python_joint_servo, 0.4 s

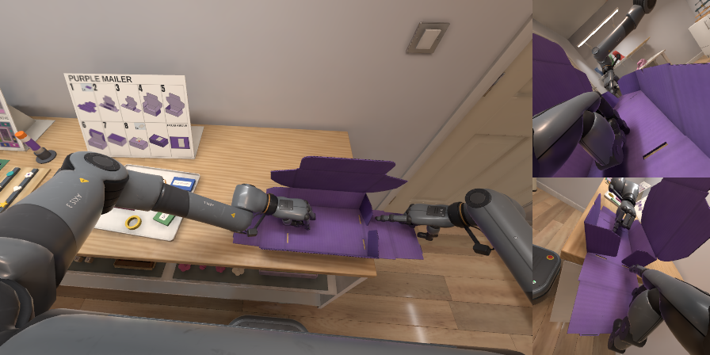R joints -7 52 -2 96 83 -69 -67, 434 -410 843, -2 -4 -100, 44 89 -5, 58, tips 17 19 108, 33 143 97, 6 44 75, -13 40 66. L joints 59 35 -108 87 37 21 19, 436 -97 833, 1 -48 -88, -2 88 -48, 0, tips 23 -44 81, 24 -50 125, 6 -44 75, -13 -40 67. Torso joints 758. Base. Camera 123 6 1504, 59 5 -81, 8 -100 0
right.servo_j([-0.124, 0.911, -0.043, 1.676, 1.446, -1.206, -1.163])
right.gripper.move(0.058)
right.move_thumb(0.017, 0.019, 0.108)
right.move_index(0.033, 0.143, 0.097)
right.move_middle(0.006, 0.044, 0.075)
right.move_ring(-0.013, 0.040, 0.066)
left.servo_j([1.023, 0.609, -1.892, 1.516, 0.653, 0.359, 0.334])
left.gripper.move(0.000)
left.move_thumb(0.023, -0.044, 0.081)
left.move_index(0.024, -0.050, 0.125)
left.move_middle(0.006, -0.044, 0.075)
left.move_ring(-0.013, -0.040, 0.067)
torso.move(0.758)
base.move(0.000, 0.000, 0.000)

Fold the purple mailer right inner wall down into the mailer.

right.servo_j([-0.097, 0.932, 0.025, 1.530, 1.567, -1.284, -1.345])
right.gripper.move(0.057)
right.move_index(0.033, 0.142, 0.097)
right.move_middle(0.006, 0.043, 0.076)
right.move_ring(-0.013, 0.040, 0.067)
left.servo_j([1.019, 0.601, -1.899, 1.503, 0.653, 0.359, 0.332])
left.move_thumb(0.023, -0.044, 0.080)
left.move_index(0.024, -0.050, 0.124)
